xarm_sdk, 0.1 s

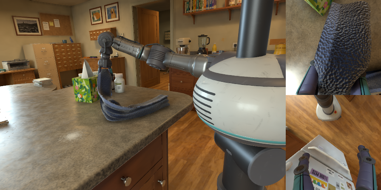R 270 55 1098, 0 0 -100, 0 100 0, 83, tips 0 -50 96, 8 49 97, -8 49 97. L -363 440 1053, -18 14 -97, 98 8 -17, 1, tips 0 11 95, 8 0 96, -8 -1 96. Camera -282 -329 1197, 11 95 -28, 99 -13 -5
right.set_servo_cartesian([269.7, 55.1, 1098.4, 180.0, 0.0, -179.9])
right.set_gripper_position(850)
right.move_thumb(0.0, -49.8, 96.1)
right.move_index(7.6, 49.0, 96.9)
right.move_middle(-7.6, 49.0, 96.9)
left.set_servo_cartesian([-363.2, 439.8, 1053.5, -169.9, -8.9, 93.0])
left.set_gripper_position(5)
left.move_thumb(0.0, 11.3, 95.0)
left.move_index(7.6, -0.4, 95.9)
left.move_middle(-7.6, -0.6, 96.0)

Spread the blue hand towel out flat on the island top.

right.set_servo_cartesian([269.7, 54.9, 1098.5, 180.0, 0.0, -179.9])
left.set_servo_cartesian([-388.2, 429.6, 1061.3, -169.0, -13.8, 108.3])
left.set_gripper_position(0)
left.move_thumb(0.0, -19.4, 70.3)
left.move_index(7.6, 24.0, 76.3)
left.move_middle(-7.6, 23.8, 76.2)
